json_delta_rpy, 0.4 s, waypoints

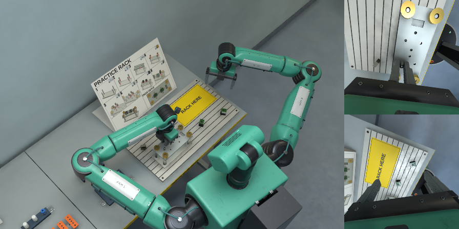R 513 -327 193, 0 1 -100, -76 -65 -1, 110. L 441 35 102, -1 0 -100, -98 -17 1, 11. Base. Camera -269 593 1616, 44 -36 -82, -59 -81 4

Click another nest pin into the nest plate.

{"right": {"position": {"x": 0.0, "y": 0.1, "z": 0.0}}, "left": {"position": {"x": 0.0, "y": 0.7, "z": -16.3}, "rotation": {"roll": -0.1, "pitch": -0.1, "yaw": 0.1}, "grip": 0.00}, "base": {"forward": -0.2, "left": -0.2, "turn_left": 0.0}}
